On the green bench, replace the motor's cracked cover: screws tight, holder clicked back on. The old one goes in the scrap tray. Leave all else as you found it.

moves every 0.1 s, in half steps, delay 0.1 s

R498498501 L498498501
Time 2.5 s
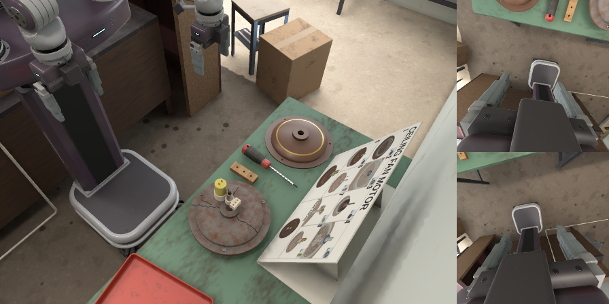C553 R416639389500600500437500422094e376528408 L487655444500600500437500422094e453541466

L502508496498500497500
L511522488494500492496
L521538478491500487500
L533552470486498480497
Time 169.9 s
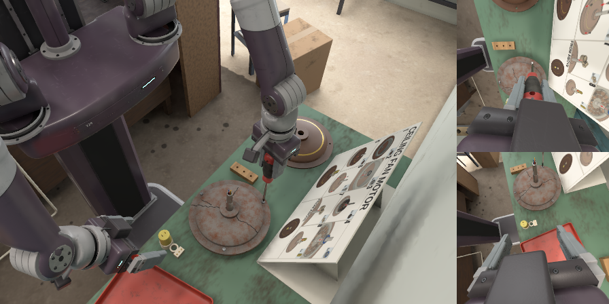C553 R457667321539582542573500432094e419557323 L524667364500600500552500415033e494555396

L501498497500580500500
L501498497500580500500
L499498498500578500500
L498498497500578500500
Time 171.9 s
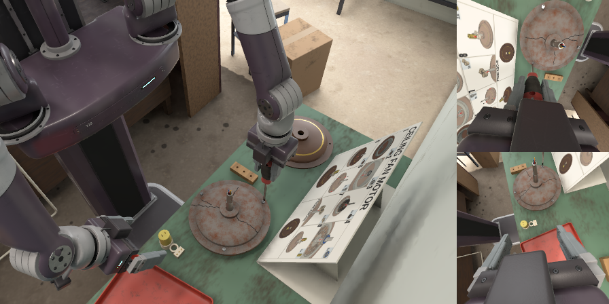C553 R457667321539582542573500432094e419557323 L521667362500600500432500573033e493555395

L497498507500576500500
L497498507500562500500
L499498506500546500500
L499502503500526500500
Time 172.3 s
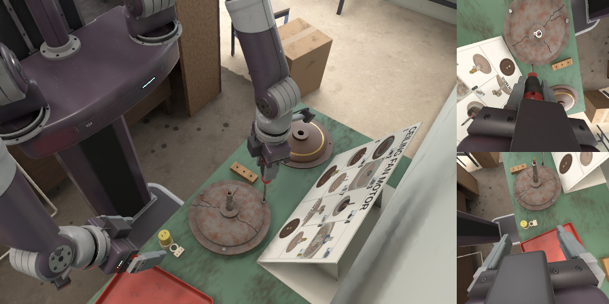C553 R457667321539582542573500432094e419557323 L520667363500600500476500597033e492555396

L499506503
L499506503
L498504501500496500500
L498502501499484498500
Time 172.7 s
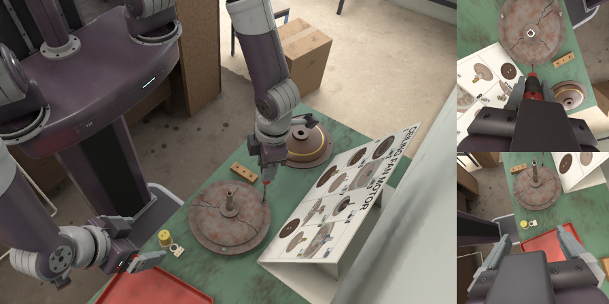C553 R457667321539582542573500432094e419557323 L521669363500600500483500599033e493556395

L500500500499468498500
L503498498500448500500
L503498498500434500500
L502498499499428498500
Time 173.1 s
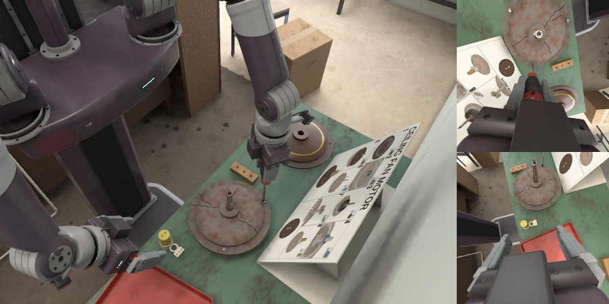C553 R457667321539582542573500432094e419558323 L521669363499600500456499590033e493556395

L500498500498426497500
L502498499499424498500
L502498499499424498500
L506498498500426500500
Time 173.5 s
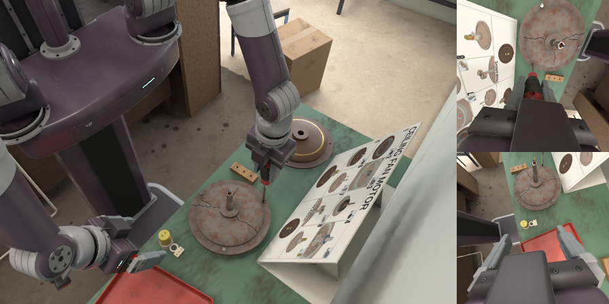C553 R457667321539582542573500432094e419557323 L521669362500600500415500553033e493556395

L504498499500426500500
L503498501499426498500
L504498502499426498500
L504498502499424498500
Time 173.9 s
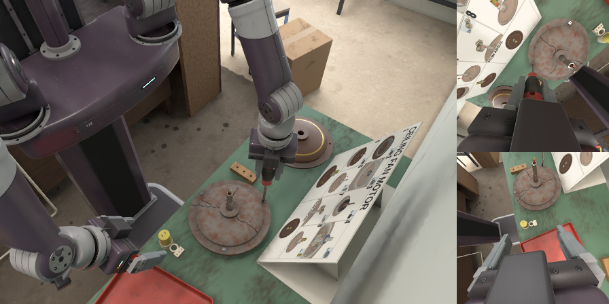C553 R457667321539582542573500432094e419557323 L522669362500600500400500501033e494557394

L506500501500424500500
L507500503500426500500
L503500505499426498500
L503500505499426498500
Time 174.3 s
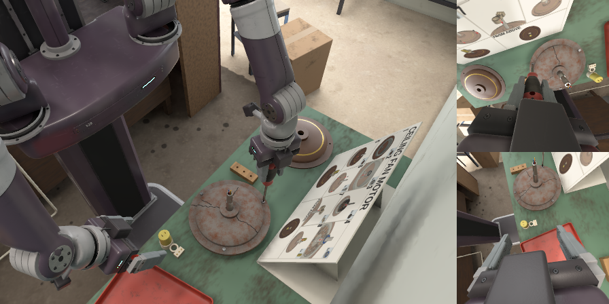C553 R457667321539582542573500432094e419557323 L523669362499600500415500447033e494557395

L502500506499426498500
L502498506499426498500
L500498507499424498500
L502498506500424500500
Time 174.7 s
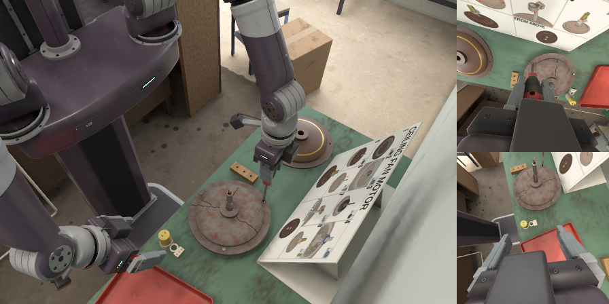C553 R457667321539582542573500432094e419558323 L523669363500600500455500411033e494557395

L501498504500426500500
L501498504500426500500
L501498504500426500500
L500498507498424501500
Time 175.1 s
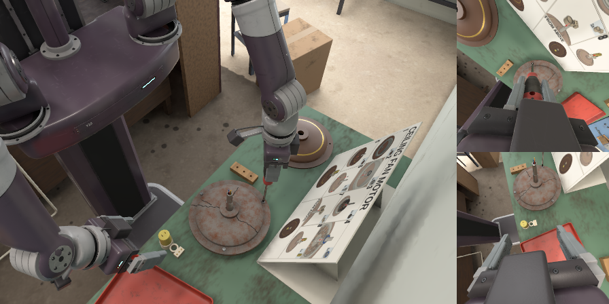C553 R457667321539582542573500432094e419557323 L524669363500600500509500400033e495557395

L496498505499424498500
L496498505499426498500
L498498504500426500500
L499498506498426501500
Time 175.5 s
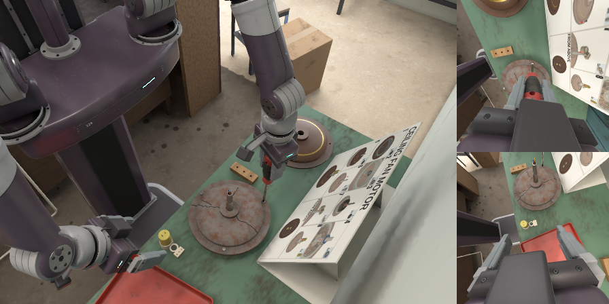C553 R457667321539582542573500432094e419558323 L523669364500600500560500420033e495556396

L496498508497426499500
L495498506497424499500
L497500502500428500500
L496498501500440500500
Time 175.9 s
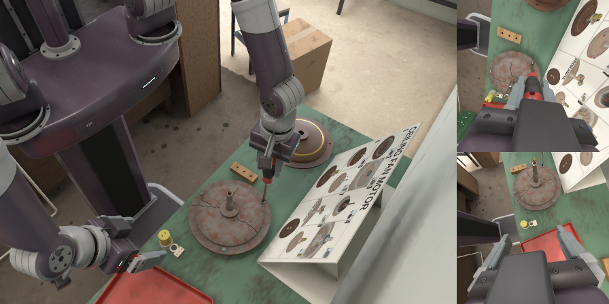C553 R457667321539582542573500432094e419558323 L523669365500600500593500464033e494556396

L494498502499458498500
L496496501499478498500
L501492502498492501500
L501490502
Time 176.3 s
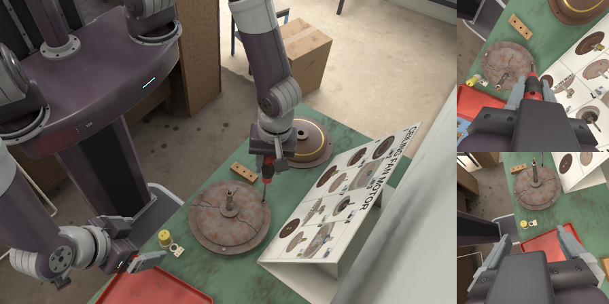C553 R457667321539582542573500432094e419558323 L522669365501600500599499490033e494555396

L499490503
hold
hold
hold
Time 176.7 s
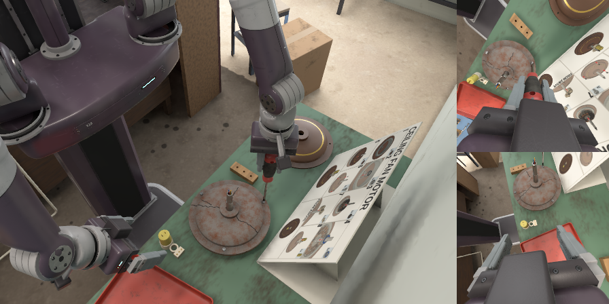C553 R457667321539582542573500432094e419557323 L522667365500600500600500490033e494555397

hold
L499498503500516500500
L501498502500534500500
L503496501500556500500
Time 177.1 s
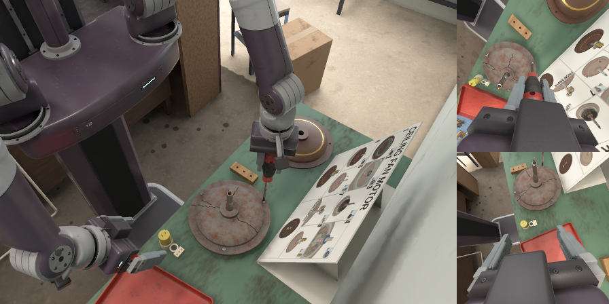C553 R457667321539582542573500432094e419557323 L523667365500600500598500478033e494555397

L504496499500570500500
L503498498500576500500
L502498499500578500500
L502498499500580500500
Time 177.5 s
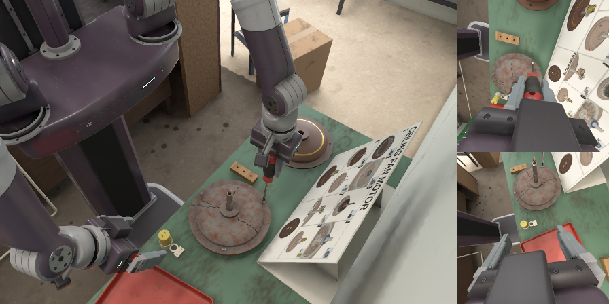C553 R457667321539582542573500432094e419557323 L524667365500600500572500431033e494555396

L499498498499580498500
L499498496500580500500
L499496498500578500500
L499496498500578500500
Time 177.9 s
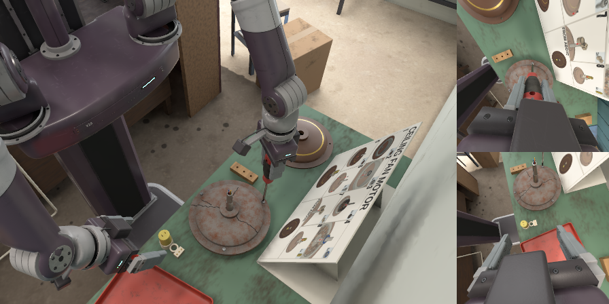C553 R457667321539582542573500432094e419557323 L524667364500600500521500402033e494556396

L499498498500580500500
L498498497500580500500
L496500498500578500500
L496498498500578500500
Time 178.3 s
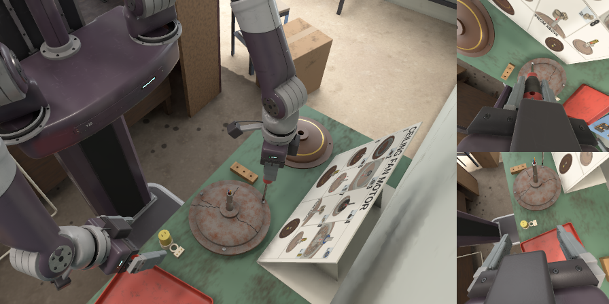C553 R457667321539582542573500432094e419557323 L523667363500600500463500407033e494556395

L497498499500580500500
L497496499500580500500
L496498501500580500500
L496498501500578500500
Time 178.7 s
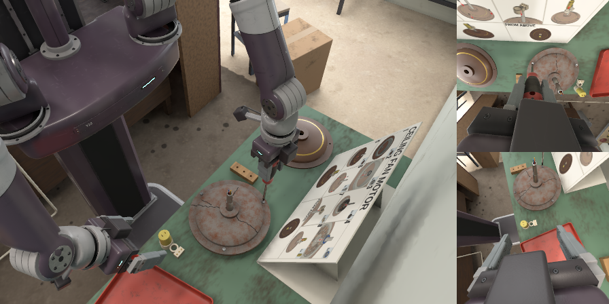C553 R457667321539582542573500432094e419557323 L523667362500600500418500443033e494556395

L496498501500578500500
L496498501500580500500
L494498502500580500500
L494500502500578500500
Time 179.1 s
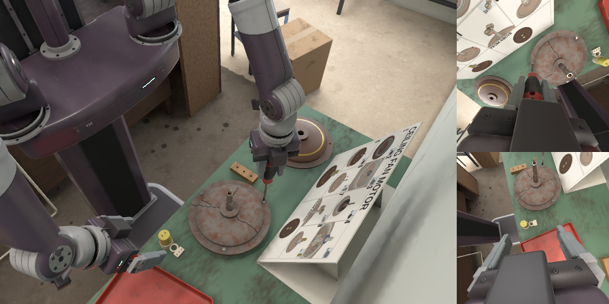C553 R457667321539582542573500432094e419557323 L522667362500600500400500498033e493556395

L494498502500578500500
L495498503500580500500
L495498506499580498500
L495498506499580498500
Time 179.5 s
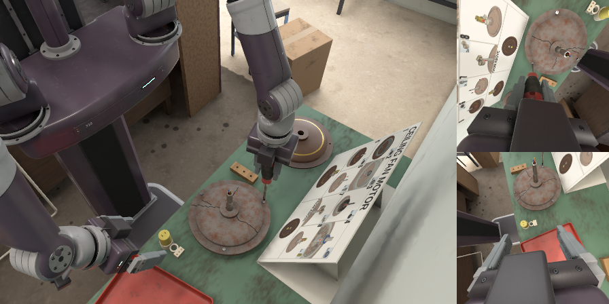C553 R457667321539582542573500432094e419557323 L521667362500600500416500554033e493555395

L496496505500580500500
L497496507500578500500
L497498507500578500500
L497498507500580500500
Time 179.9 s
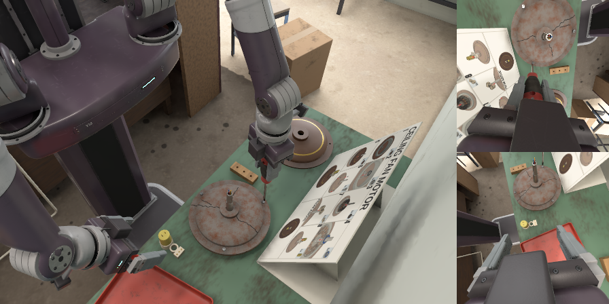C553 R457667321539582542573500432094e419557323 L521667363500600500460500592033e492555395

L499498506500578500500
L501498504500562500500
L499498506500544500500
L499500503500524500500
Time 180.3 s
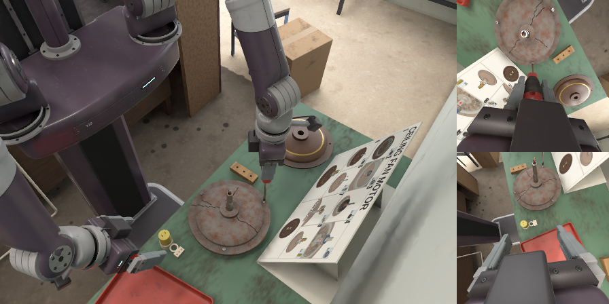C553 R457667321539582542573500432094e419557323 L521667364500600500505500600033e493555396

L498504501
L498506501500502500500
L497506502499498498500
L497502502499484498500
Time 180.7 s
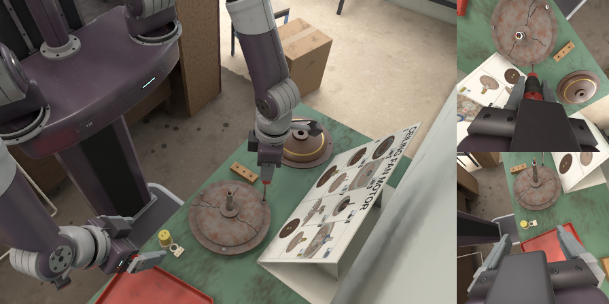C553 R457667321539582542573500432094e419557323 L520669364500600500509500600033e493555395

L502498499500468500500
L503498501498450501500
L500498500497434499500
L499498498499426498500
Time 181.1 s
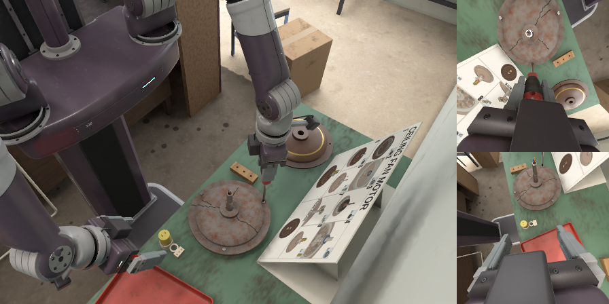C553 R457667321539582542573500432094e419558323 L520669363500600500474500597033e493556395

L502498496500426500500
L502498496500426500500
L500500500499424498500
L500500500499426498500
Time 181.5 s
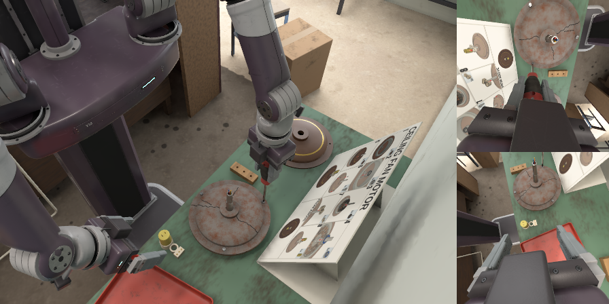C553 R457667321539582542573500432094e419557323 L521669362500600500427500568033e493556395

L503500498500426500500
L503500498500426500500
L502498503497424499500
L502498503497426499500
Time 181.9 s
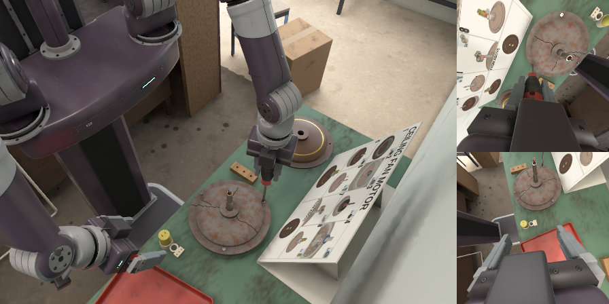C553 R457667321539582542573500432094e419558323 L521669362500600500402500520033e493556395

L503498501500426500500
L504498502501426502500
L502498503500424500500
L502498503500424500500
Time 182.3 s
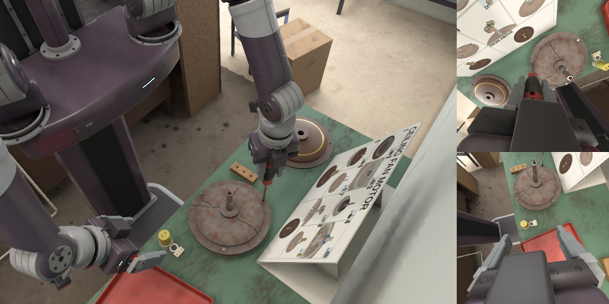C553 R457667321539582542573500432094e419557323 L522669362500600500406500465033e494556395

L502498503500426500500
L503498508498426501500
L503498508498424501500
L502498503501424502500
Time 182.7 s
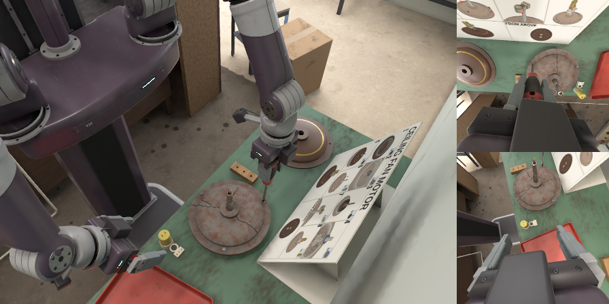C553 R457667321539582542573500432094e419557323 L523669363500600499439499421033e494556395

L502498503501426502500
L501498504500426500500
L499498506500426500500
L499498506500426500500
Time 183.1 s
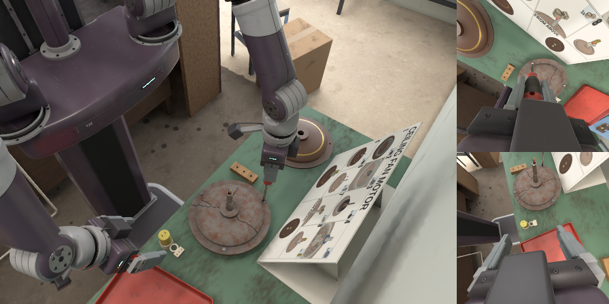C553 R457667321539582542573500432094e419557323 L524669363500600500490500401033e495557395

L498498508498424501500
L498498508498424501500
L496498505500426500500
L496498505500426500500
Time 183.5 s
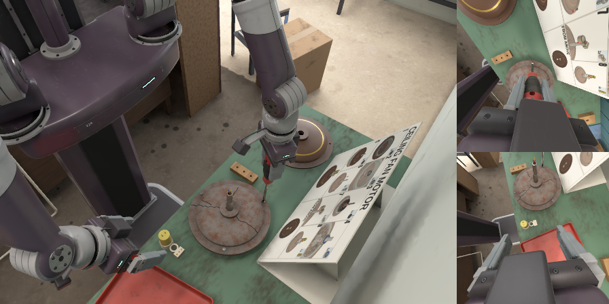C553 R457667321539582542573500432094e419557323 L524669364500600500544500410033e495556396

L496498505500426500500
L495498503500426500500
L495498503500428500500
L498498504498440501500
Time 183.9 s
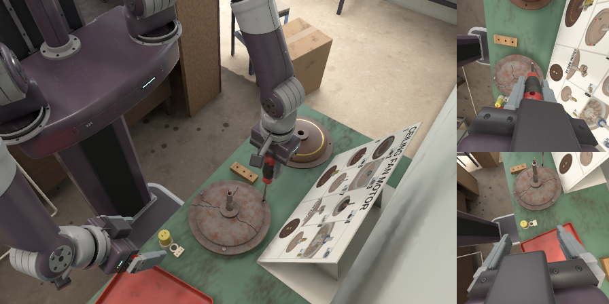C553 R457667321539582542573500432094e419557323 L523669365500600500584500446033e494556396

L498496504498456501500
L497494499500476500500
L497492499
L498490501
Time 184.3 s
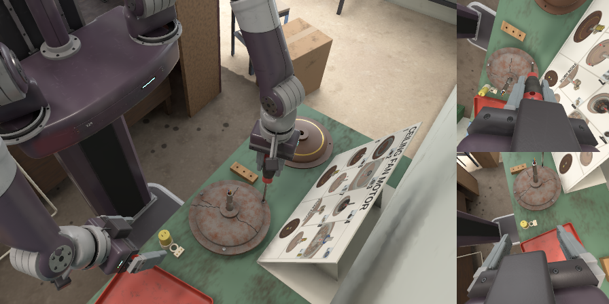C553 R457667321539582542573500432094e419558323 L523668365500600500594500465033e494555396

L499490503
L499492503
hold
hold
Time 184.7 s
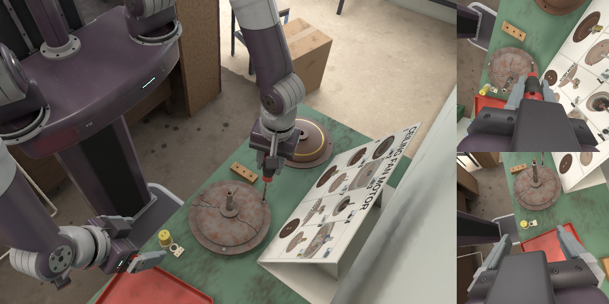C553 R457667321539582542573500432094e419557323 L523667365500600500594500465033e494555397

hold
L501498502500516500500
L501498502500534500500
L501498502500552500500
L498498501499568498500
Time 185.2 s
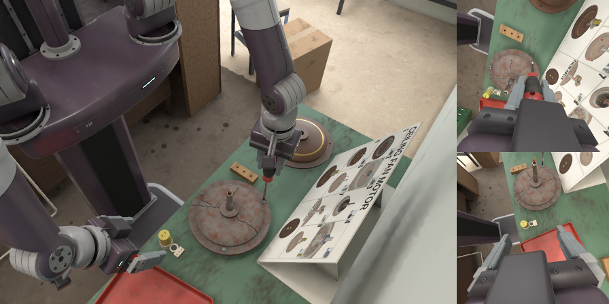C553 R457667321539582542573500432094e419557323 L523667365500600500586500450033e494555396

L500498500499574498500
L501498497500576500500
L502498496501576502500
L502498499500576500500
